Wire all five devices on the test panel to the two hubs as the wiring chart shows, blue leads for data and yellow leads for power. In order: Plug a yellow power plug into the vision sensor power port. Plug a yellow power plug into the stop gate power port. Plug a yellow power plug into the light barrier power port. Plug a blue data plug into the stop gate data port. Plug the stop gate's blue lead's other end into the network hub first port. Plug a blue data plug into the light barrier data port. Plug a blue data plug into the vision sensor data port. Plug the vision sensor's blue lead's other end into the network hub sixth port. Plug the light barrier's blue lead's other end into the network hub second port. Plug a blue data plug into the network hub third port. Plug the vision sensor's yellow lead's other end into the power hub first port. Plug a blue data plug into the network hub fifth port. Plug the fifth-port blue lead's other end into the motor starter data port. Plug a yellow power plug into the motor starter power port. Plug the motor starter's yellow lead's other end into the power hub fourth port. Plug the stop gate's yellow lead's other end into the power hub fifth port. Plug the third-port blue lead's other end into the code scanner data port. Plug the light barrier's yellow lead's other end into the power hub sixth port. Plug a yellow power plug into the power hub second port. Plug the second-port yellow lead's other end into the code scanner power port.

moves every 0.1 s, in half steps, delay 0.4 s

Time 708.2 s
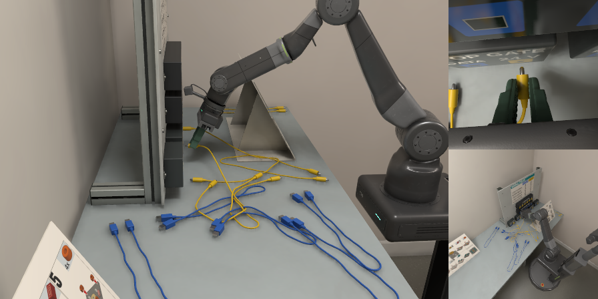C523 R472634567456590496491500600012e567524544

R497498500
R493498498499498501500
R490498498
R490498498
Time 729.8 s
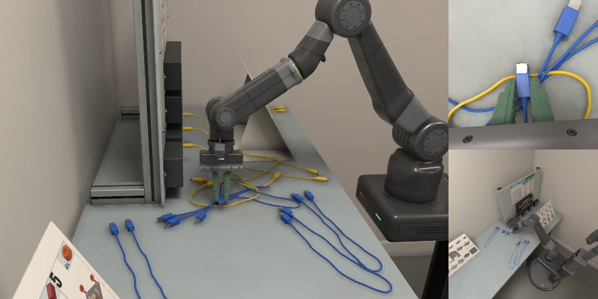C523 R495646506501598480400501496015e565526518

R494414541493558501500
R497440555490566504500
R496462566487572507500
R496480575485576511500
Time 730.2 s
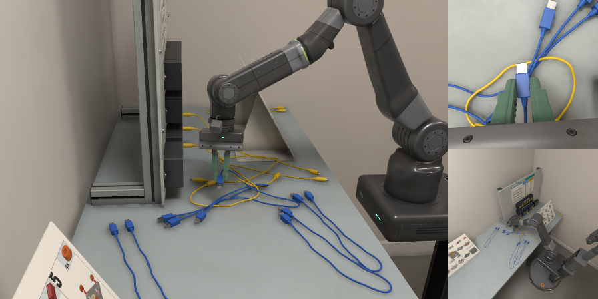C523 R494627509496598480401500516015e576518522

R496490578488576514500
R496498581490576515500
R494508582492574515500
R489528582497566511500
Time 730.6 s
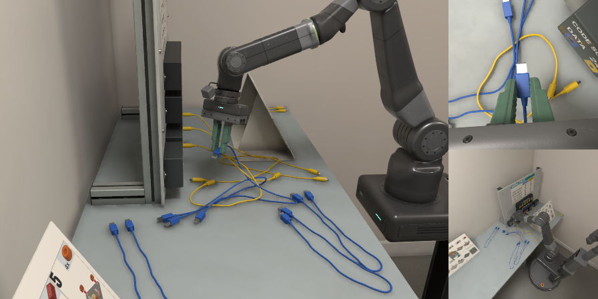C523 R493615521482596477422500562015e585512530

R478548576498554507500
R453564566500536506500
R432568553501520501500
R432556533500510500500
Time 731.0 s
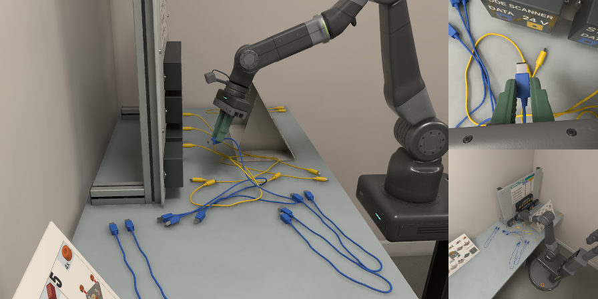C523 R491616539461591486467500594015e589510534

R447538517
R474516505501500501500
R494504500
R501498499
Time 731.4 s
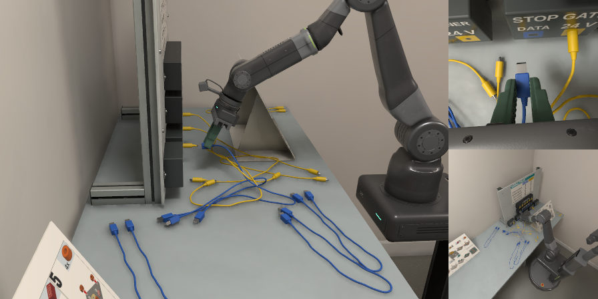C523 R482628551457590495489500599015e577516536

hold
hold
hold
hold
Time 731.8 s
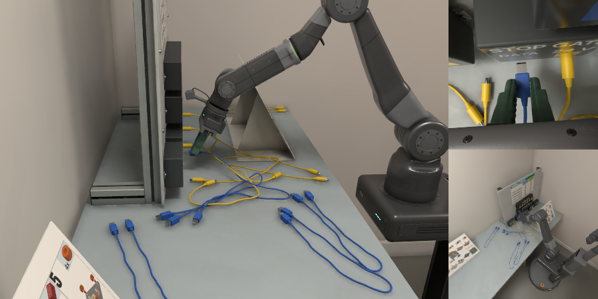C523 R475633554457590496491500600015e570521537

R499498499
R494498500500500503500
R490498498
R489498500
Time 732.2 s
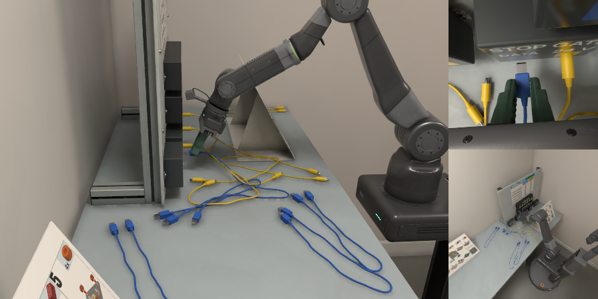C523 R475633554457590496491500600015e569521537

R487498498
R482500498
R473500498500500503500
R470502498500500506500
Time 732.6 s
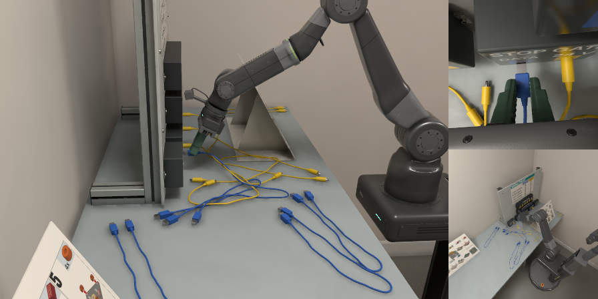C523 R473633553456589496491500600015e569522537

R475502499500500508500
hold
R489500500500500503500
R496500501501500499500
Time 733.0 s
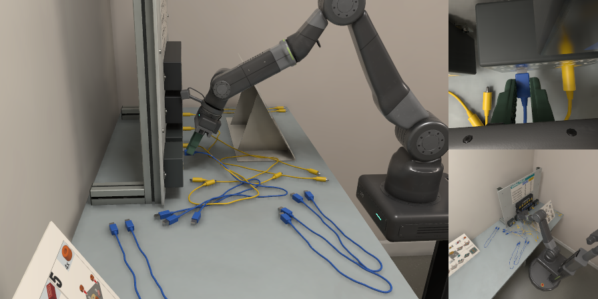C523 R470633553456590496491500600015e566524537

R497500500
hold
hold
R497500500
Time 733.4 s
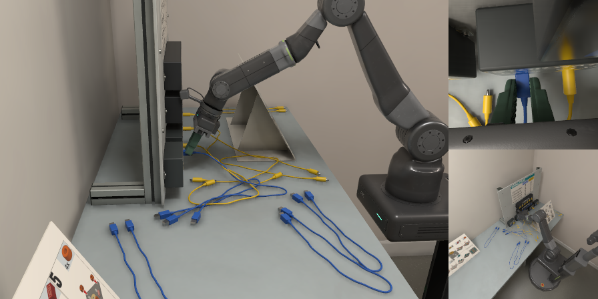C523 R470633553456590496491500600015e567524537

R500498500500500500512
hold
hold
hold
hold
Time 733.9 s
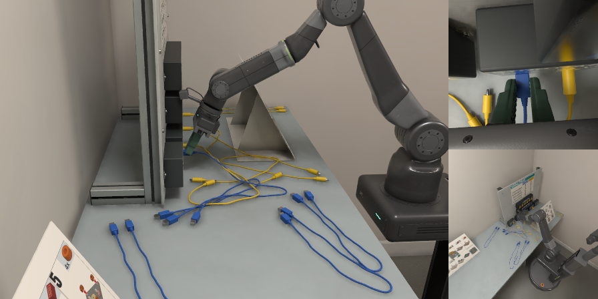C523 R470633553456590496491500600015e567523537

hold
R506494500
R513474499
R521452496500498500500
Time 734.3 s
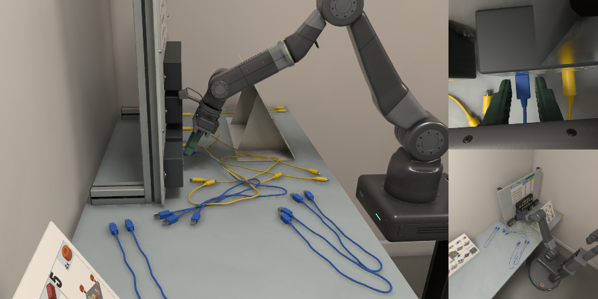C523 R470633553456590496491500600027e567523537

R527450483500490500500
R529464464500478497500
R528480436502464496500
R527490412502450496515
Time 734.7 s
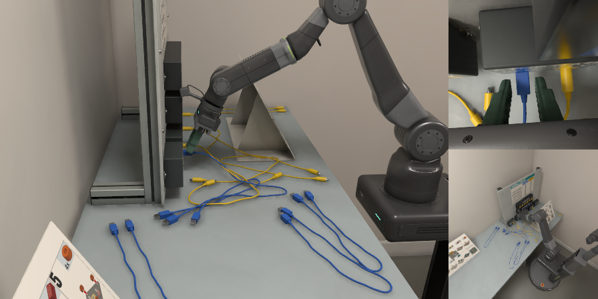C523 R471630553456590496491500600027e568522537

R527496398502442496500
R528500395502442496500
R525504395502440496500
R522504395502440496500
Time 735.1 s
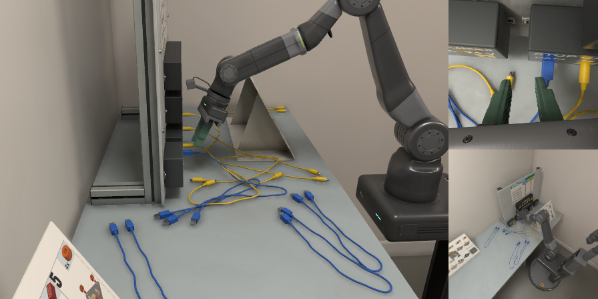C523 R478623540461591486466500594027e576517534

R518506396502440496500
R512508396503440497500
R503514401501440499500
R497524409501446499500
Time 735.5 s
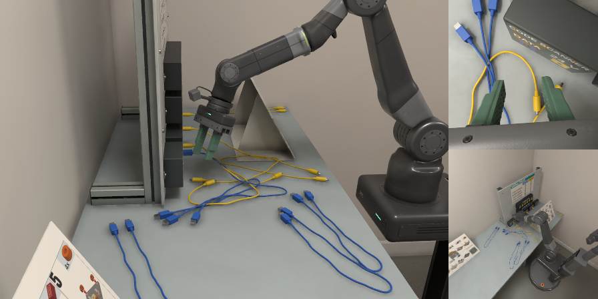C523 R483624517473592473429500570042e576517527

R494542429500460500500
R494558453499476501500
R497562476497488500500
R499554487
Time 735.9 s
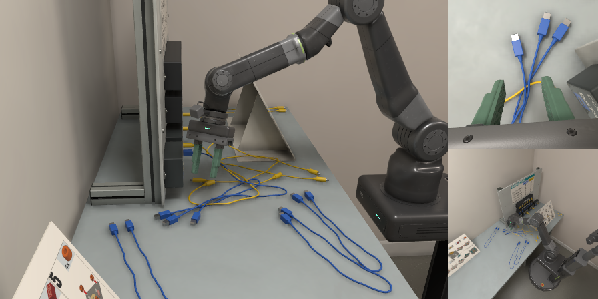C523 R484626498486593466407500537042e572520521

R500532494500500500500
hold
hold
hold
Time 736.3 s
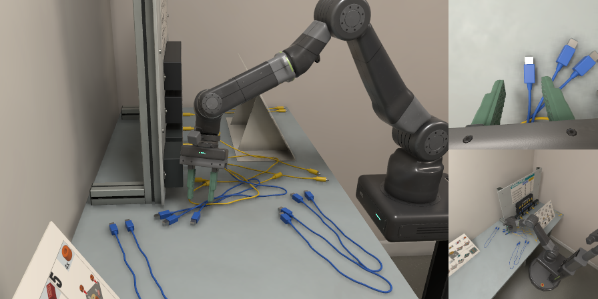C523 R482640489492593464402500521042e562529515

R500514494506506500500
R499530487511510498500
R500536486510508496500
R500532492506506500500
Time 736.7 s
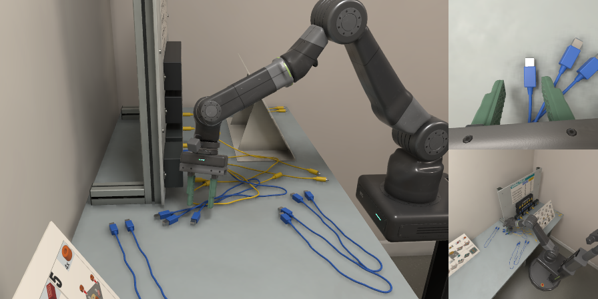C523 R482641488492593464402500522042e562530515

R501518499503502500500
hold
hold
R501498501500500500460
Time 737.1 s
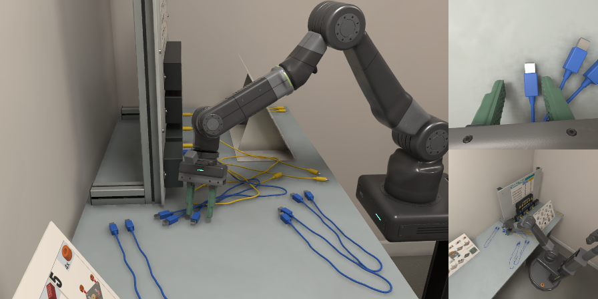C523 R482648486492595471404500527042e559533510

R501498501500500500460
R503498500499500501460
hold
R501498501
R501498501500500500473
hold
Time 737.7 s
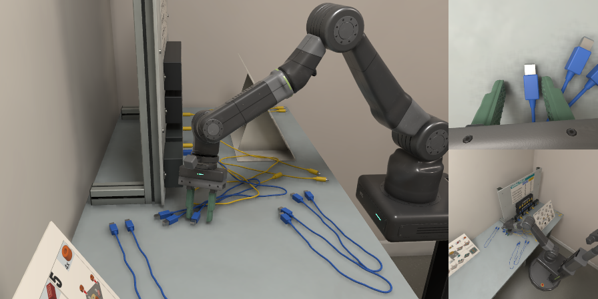C523 R482649486492595471404500527042e559534510

hold
hold
hold
hold
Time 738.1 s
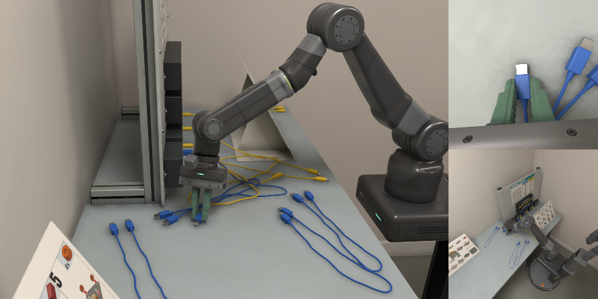C523 R482649486492595471404500527015e559534510

hold
R504472504500502500500
R508440509500504500500
R515406519500508500500
R522388526500512500500
R527378532500518500500
R531376536500520500500
R533376541500522500500
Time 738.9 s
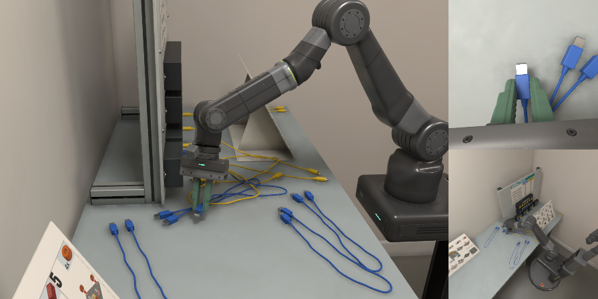C523 R483638488491595471405500530015e565528513

R535380544500524500500
R539386548499528499500
R543392555500532497500
R546398561501536499500
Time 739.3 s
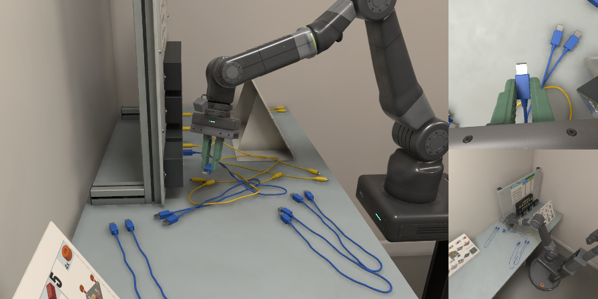C523 R490611495486595473410499544015e582515519

R547406565500540500500
R544416574500542500500
R537428583500544500500
R517454588500542500500
